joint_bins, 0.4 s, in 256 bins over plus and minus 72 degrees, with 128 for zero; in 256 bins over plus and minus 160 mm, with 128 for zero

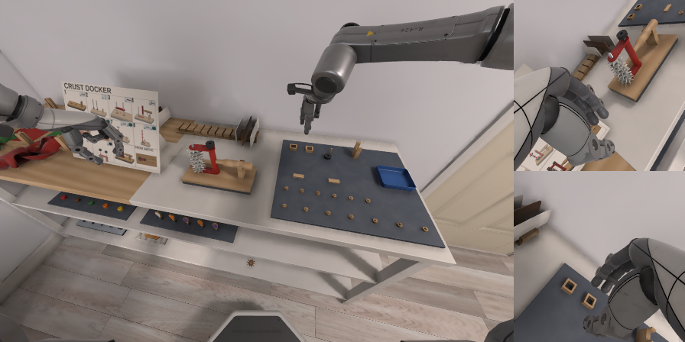R joints 104 59 -97 93 -104 62 -110, 688 -165 187, 0 -1 -100, 99 -13 0, 40, tips 14 22 134, 26 79 135, 7 79 136, -11 43 71. L joints 117 107 -126 107 -55 44 145, 511 407 204, 0 0 -100, -78 62 0, 30, tips 15 -28 135, 26 -74 136, 7 -74 135, -11 -44 71. Torso joints 630. Base. Head 0 46. Camera 136 2 530, 70 0 -72, 0 -100 0

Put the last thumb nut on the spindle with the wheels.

117 141 132 123 142 108 80 100 128 128 128 128 128 128 128 128 128 128 128 128 128 128 128 128 128 128 128 73 128 128 128 128 128 128 128 128 128 128 128 128 128 128 128 128 128 128
